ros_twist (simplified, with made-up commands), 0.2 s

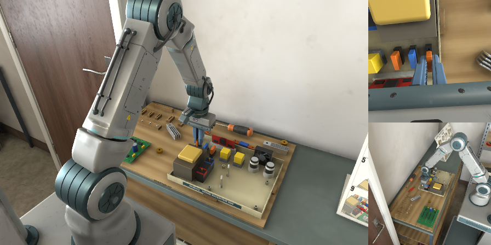R 526 25 59, 0 0 -100, -6 100 0, 8. Base. Camera -158 -390 702, 67 47 -57, 56 -83 -2

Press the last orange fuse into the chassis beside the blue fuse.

twist: {linear: {x: -0.001, y: -0.004, z: -0.005}, angular: {x: 0.00, y: 0.00, z: 0.00}}
gripper: {position: 0.000}
cmd_vel: {linear: {x: 0.000, y: 0.000}, angular: {z: 0.00}}
